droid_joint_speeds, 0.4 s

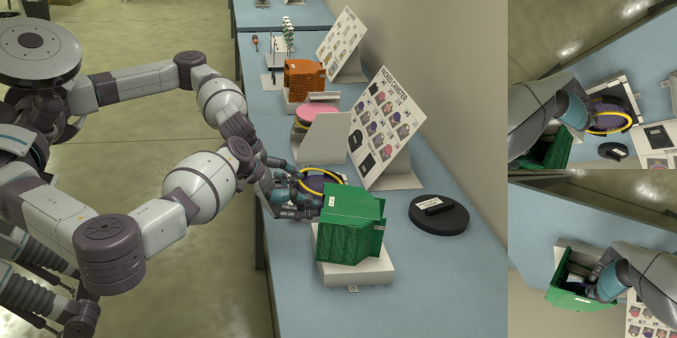R joints 136 51 -102 114 45 -71 -84, 858 -245 153, 96 -28 -6, 0 20 -98, 2, tips 21 42 153, 24 75 155, 9 54 93. L joints 127 28 -92 104 57 -73 -90, 851 -22 90, 96 0 -29, 29 22 93, 0, tips 21 -47 153, 25 -66 155, 9 -56 78. Torso joints 310. Base. Camera 625 -1220 933, 7 83 -55, 100 -8 0

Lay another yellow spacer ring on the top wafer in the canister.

[-0.01, -0.01, 0.01, -0.05, 0.01, 0.03, -0.03, 1.00, 0.000, 0.008, 0.000, 0.003, -0.012, 0.002, 0.000, 0.000, 0.000, 0.00, -0.02, 0.03, -0.09, 0.19, -0.03, -0.10, 1.00, -0.002, 0.013, 0.003, -0.004, -0.016, 0.003, 0.000, 0.000, 0.000, 0.000, 0.000, 0.000, 0.000]
